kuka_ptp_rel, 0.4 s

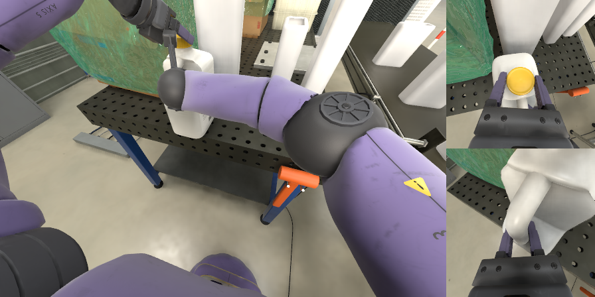R joints 105 -23 -101 58 -130 46 -111, 450 263 156, 69 52 -51, 60 -80 0, 24. L joints 128 61 -102 85 -85 56 10, 511 259 269, 76 -21 -62, -27 -96 0, 47. Torso joints 313. Camera 127 26 379, 60 19 -77, 31 -95 0

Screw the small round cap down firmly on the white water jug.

R: PTP_REL {A1 -0.07, A2 -0.09, A3 -0.02, A4 -0.23, A5 0.09, A6 -0.09, A7 -0.15}
R: GRIP(0.0)
L: PTP_REL {A1 -4.50, A2 -1.27, A3 5.17, A4 -9.75, A5 13.88, A6 3.70, A7 -23.06}
L: GRIP(37.1)
